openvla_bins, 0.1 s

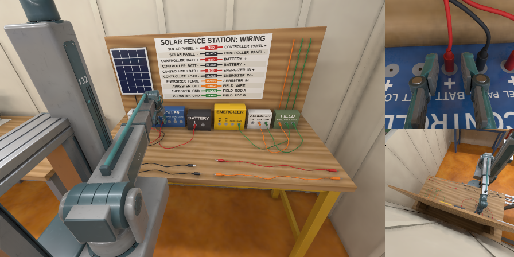R -200 -45 1215, 9 57 82, -99 -2 12, 28. Base. Camera 673, -5 -84 -54

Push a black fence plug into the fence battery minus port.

127 125 116 128 128 128 73 128 128 128
